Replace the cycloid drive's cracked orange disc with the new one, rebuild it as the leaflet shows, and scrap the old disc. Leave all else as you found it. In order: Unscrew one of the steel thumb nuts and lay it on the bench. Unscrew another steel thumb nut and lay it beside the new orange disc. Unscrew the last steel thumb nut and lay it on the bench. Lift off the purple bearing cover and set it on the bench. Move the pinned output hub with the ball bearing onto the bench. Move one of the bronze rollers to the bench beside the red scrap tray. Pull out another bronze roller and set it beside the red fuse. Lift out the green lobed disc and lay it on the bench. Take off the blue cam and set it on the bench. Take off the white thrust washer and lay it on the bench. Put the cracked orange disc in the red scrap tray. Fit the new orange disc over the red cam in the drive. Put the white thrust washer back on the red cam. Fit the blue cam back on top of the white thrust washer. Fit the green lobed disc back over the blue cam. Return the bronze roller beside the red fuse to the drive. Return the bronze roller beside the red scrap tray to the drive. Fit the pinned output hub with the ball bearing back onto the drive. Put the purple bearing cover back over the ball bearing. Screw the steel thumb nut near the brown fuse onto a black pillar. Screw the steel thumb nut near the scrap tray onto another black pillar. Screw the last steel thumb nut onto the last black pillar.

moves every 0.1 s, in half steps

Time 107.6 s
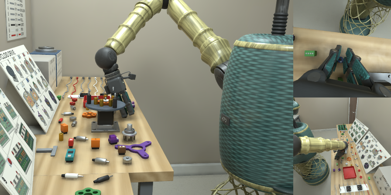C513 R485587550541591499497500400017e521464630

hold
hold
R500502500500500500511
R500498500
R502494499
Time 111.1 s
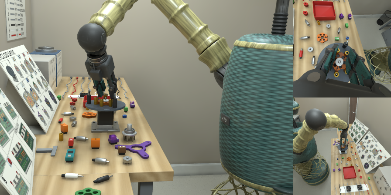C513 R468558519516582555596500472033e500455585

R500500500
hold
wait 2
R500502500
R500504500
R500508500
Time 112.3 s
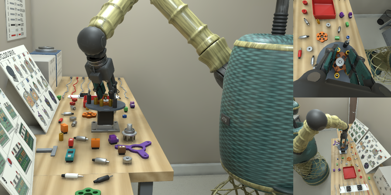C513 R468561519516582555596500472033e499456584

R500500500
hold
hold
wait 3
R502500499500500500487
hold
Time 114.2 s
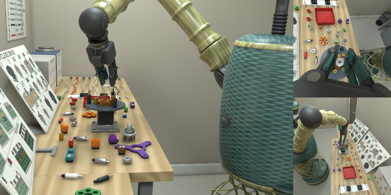C513 R469545518516582555596500472024e507450587

R555460481e529472498
R574490474e521476488
R587518470e515482482
R591542468e505488473
R586560472e494496466
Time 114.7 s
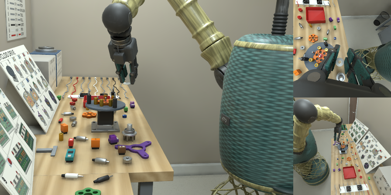C513 R489545512515582556596501472024e512444583

R566582477e477506462
R543596484497502499500e464520460
R522604492e454530462
R509604496e450538463
R502596499e453538466
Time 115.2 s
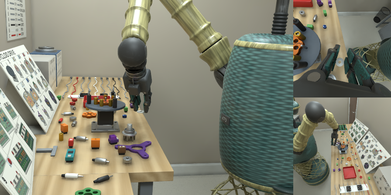C513 R500567508516582556596500471024e502450571

R500584500e461536470
R500560500e472526476
R502542499e479518484
R502524499
R500512500
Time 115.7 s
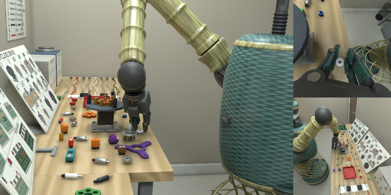C513 R500585508517582555596500471024e495456565

R499506498
R500506500
R500506500
R500506500
hold
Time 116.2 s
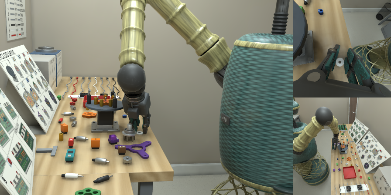C513 R500586508517582555596500471024e494457565

hold
R500502500500500500510
R500500500500500500508
hold
R502496499501500502500
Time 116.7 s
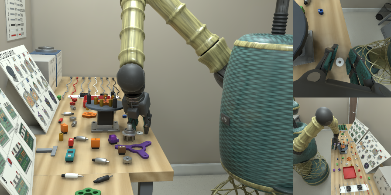C513 R500586508517582555596499471034e494457565

R502478499
R502458499e520482520
R500436500e529476532
R501422502e537468535
R500414500e541464534
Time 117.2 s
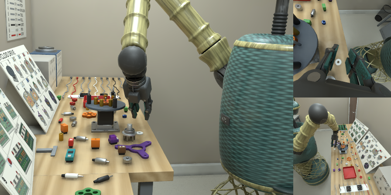C513 R500573508516582555596500472032e501451571

R502416499e541468529
R500430500e534476523
R500448500e523484517
R502468499
R499484498
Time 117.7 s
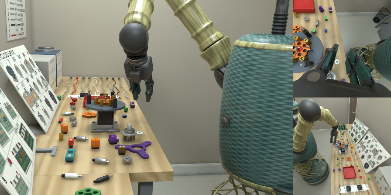C513 R500556508516582555596500472032e509445577

hold
hold
hold
R502492499500500500540
R500482500500500500540
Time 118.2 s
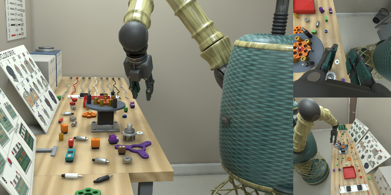C513 R500555508516582555596500472044e509445577

R498464501498500501540
R491450504494500502527
R474456510486500503500e517502558
R452472516477500507500e509520582
R426488524463500510500e505538611
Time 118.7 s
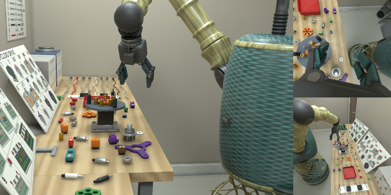C513 R492546510513589543596500472083e514444589

R410496527454500513500e507554632
R407500531452498516500e508566634
R411506529454498515500e508572623
R427516521462500512500e504566597
R452528514473500508500e499552565
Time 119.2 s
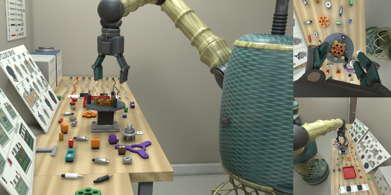C513 R471547517503600507596499472083e515461621

R474546505485500506500e491538533
R489558500e485524512
R497558499499500503500e483518500
R499550498
R502532499
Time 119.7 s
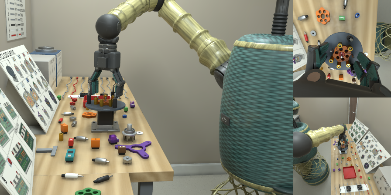C513 R468562518500600500596500472083e512468625

R502516499
hold
R500502500
hold
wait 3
R501502497
